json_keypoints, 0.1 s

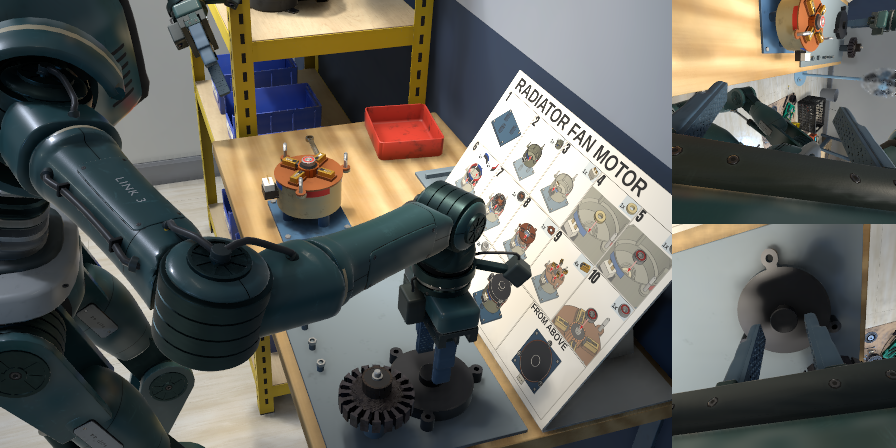R 441 -378 59, 0 1 -100, -1 -100 -1, 42. L 289 247 178, 19 -79 -59, -24 -62 75, 110. Base. Camera 139 -965 711, 24 78 -57, 96 -29 1
{"right": {"points": [440.5, -378.3, 179.0, 441.1, -346.6, 59.2, 440.3, -408.5, 58.8]}, "left": {"points": [266.9, 340.9, 249.0, 274.1, 206.4, 227.0, 304.7, 286.8, 129.6]}, "base": [0.0, 0.0, 0.000]}

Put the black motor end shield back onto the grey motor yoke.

{"right": {"points": [439.7, -378.5, 175.0, 440.3, -347.2, 55.1, 439.5, -409.1, 54.9]}, "base": [-0.1, 0.1, 0.000]}
